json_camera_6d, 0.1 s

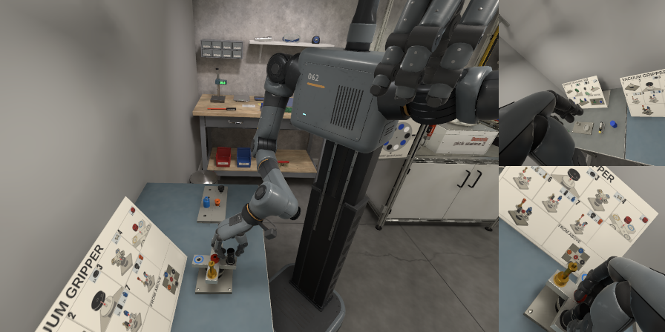R -57 258 706, -4 86 51, -100 -2 -5, 27, tips 16 24 124, 25 68 125, 6 67 124, -13 41 58. L 176 -93 251, -4 86 51, 74 -31 59, 96, tips 17 13 122, 29 -106 123, 6 -107 125, -18 -107 121. Base. Camera 700, 4 -86 -51
{"right": {"position": [-0.057, 0.258, 0.706], "rotation": [0.036, 0.508, -0.861, -0.998, -0.020, -0.053], "gripper": 0.027, "thumb": [0.016, 0.024, 0.124], "index": [0.025, 0.068, 0.125], "middle": [0.006, 0.067, 0.124], "ring": [-0.013, 0.041, 0.058]}, "left": {"position": [0.176, -0.093, 0.251], "rotation": [-0.668, -0.406, 0.624, 0.743, -0.314, 0.591], "gripper": 0.096, "thumb": [0.017, 0.013, 0.122], "index": [0.029, -0.106, 0.123], "middle": [0.006, -0.107, 0.125], "ring": [-0.018, -0.107, 0.121]}, "base": [0.000, 0.000, 0.000]}

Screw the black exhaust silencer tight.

{"right": {"position": [-0.057, 0.258, 0.705], "rotation": [0.149, 0.507, -0.849, -0.988, 0.039, -0.150], "gripper": 0.030, "thumb": [0.017, 0.024, 0.124], "index": [0.025, 0.069, 0.124], "middle": [0.006, 0.071, 0.124], "ring": [-0.013, 0.039, 0.064]}, "left": {"position": [0.176, -0.092, 0.250], "rotation": [-0.668, -0.406, 0.623, 0.743, -0.314, 0.591], "gripper": 0.096, "thumb": [0.017, 0.013, 0.122], "index": [0.029, -0.106, 0.123], "middle": [0.006, -0.107, 0.125], "ring": [-0.018, -0.107, 0.121]}, "base": [0.000, 0.000, 0.000]}
